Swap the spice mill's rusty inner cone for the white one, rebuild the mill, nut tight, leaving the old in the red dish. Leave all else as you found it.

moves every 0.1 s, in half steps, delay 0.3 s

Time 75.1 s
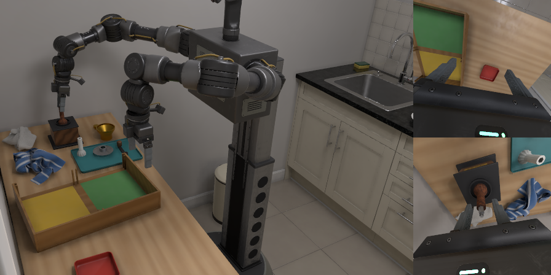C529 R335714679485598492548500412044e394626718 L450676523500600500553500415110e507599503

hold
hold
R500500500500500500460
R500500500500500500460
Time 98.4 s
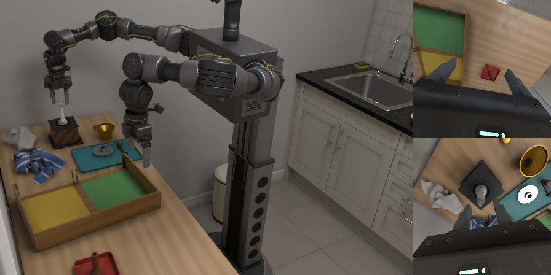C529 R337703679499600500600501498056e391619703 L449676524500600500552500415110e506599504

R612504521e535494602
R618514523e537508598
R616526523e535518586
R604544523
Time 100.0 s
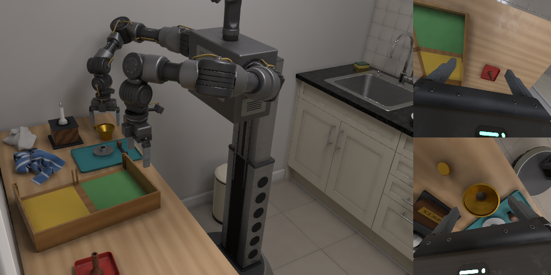C529 R383736689500600500600500498110e402633737 L449676524500600500552500415110e506599504

R498508500
R496518500
R496526500
R496526500
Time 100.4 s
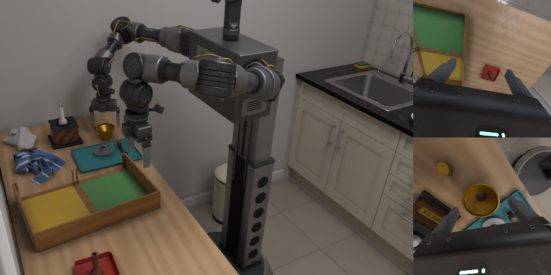C529 R383736689500600500600500498110e402633737 L449676524500600500552500415110e506599504

R498524500
R500518500
R502510500
hold
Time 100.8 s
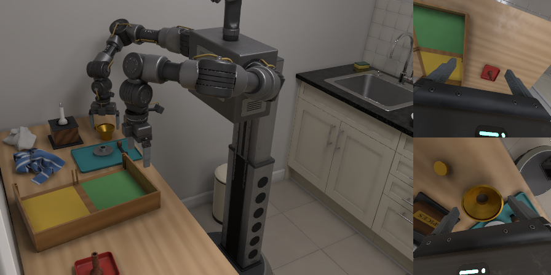C529 R383741689500600500600500498110e401635735 L449676524500600500552500415110e506599504

hold
R500500500500500500460
R500500500500500500460
R500500500500500500460
R500500500500500500460
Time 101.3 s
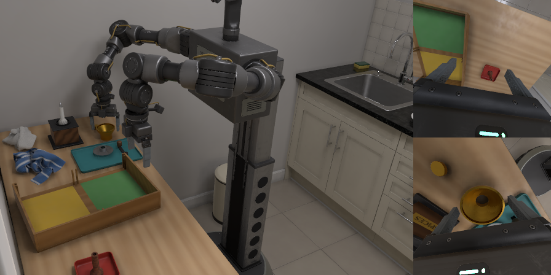C529 R383743689500600500600500498110e401636735 L449676524500600500552500415110e506599504

R500500500500500500460
R500500500500500500490
R500496500500500500490
R500484500500500500490
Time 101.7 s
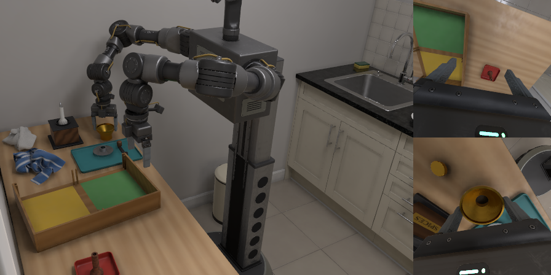C529 R383743689500600500600500498090e401636735 L449676524500600500552500415110e506599504

R500466498
R500434498
R502406498
R502386500
R502384502
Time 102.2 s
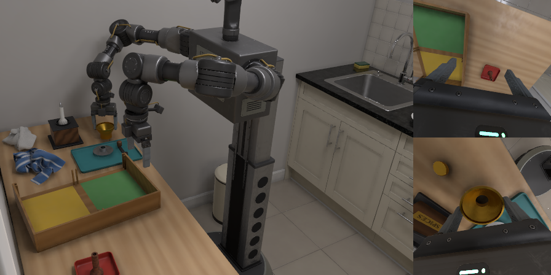C529 R382740689500600500600500498090e401635736 L449676524500600500552500415110e506599504

R496384500e514448518
R488386500e510440506
R474386496e506430494
R458390490e500426478
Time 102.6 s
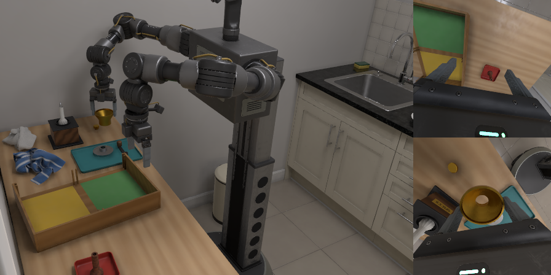C529 R383720689500600499600500498090e404627741 L449676524500600500552500415110e506599504

R436404485e492424458
R418422481e483434442
R402442477e475452428
R392460475e469468416
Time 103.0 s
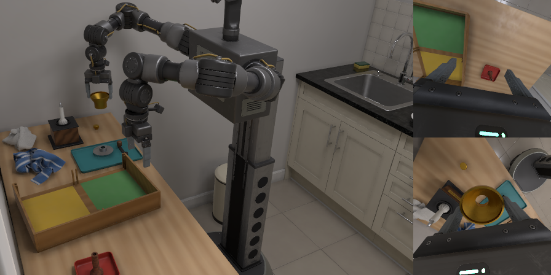C529 R378698689500600499600500498090e406614740 L449676524500600500552500415110e506599504

R386480477
R388490479
R396498479
R412502481
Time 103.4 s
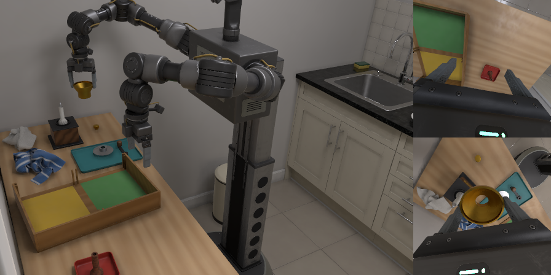C529 R360686684501600500600499498090e401604727 L449676524500600500552500415110e506599504

R442514487
R470526494
R490530500
R498524504
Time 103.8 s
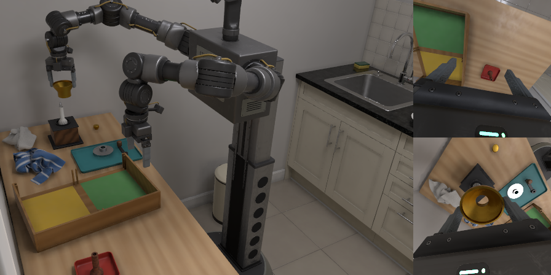C529 R339685680501600499600499498090e395605705 L449676524500600500552500415110e506599504

R500512502
hold
hold
hold
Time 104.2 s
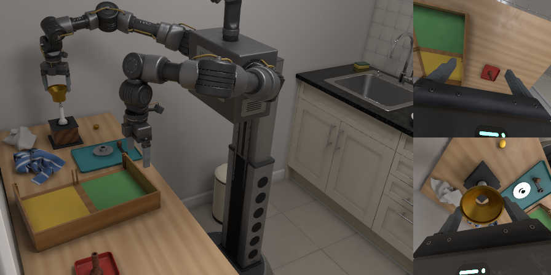C529 R335690679500600500600500498090e393609700 L449676524500600500552500415110e506599504

hold
hold
hold
R502498502
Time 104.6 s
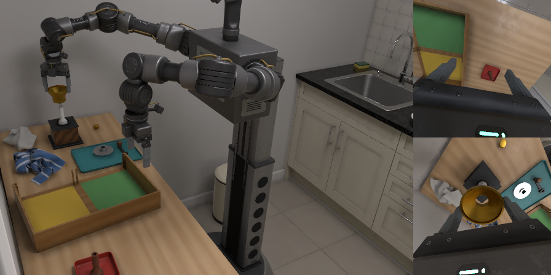C529 R335691679500600500600500498090e393610700 L449676524500600500552500415110e506599504

hold
hold
hold
R502508502
